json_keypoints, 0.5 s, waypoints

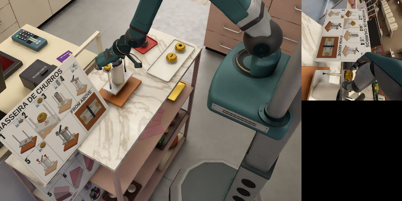R 588 126 212, 31 -33 -89, 68 73 -3, 25, tips 15 19 124, 15 74 125, 6 43 74. Base. Camera -27 812 1135, 32 -53 -78, -86 -51 0
{"arm": {"points": [551.2, 166.2, 319.0, 573.1, 109.9, 212.9, 603.7, 142.5, 211.4], "thumb": [15.4, 19.0, 124.2], "index": [15.0, 74.3, 125.0], "middle": [6.1, 43.2, 74.0]}, "base": [0.0, 0.0, 0.000]}

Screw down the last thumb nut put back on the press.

{"arm": {"points": [551.4, 166.4, 319.2, 576.3, 113.8, 212.8, 600.1, 139.0, 211.6], "thumb": [15.5, 26.1, 124.2], "index": [15.1, 67.5, 125.0], "middle": [5.8, 43.5, 73.3]}, "base": [0.2, 0.0, 0.000]}
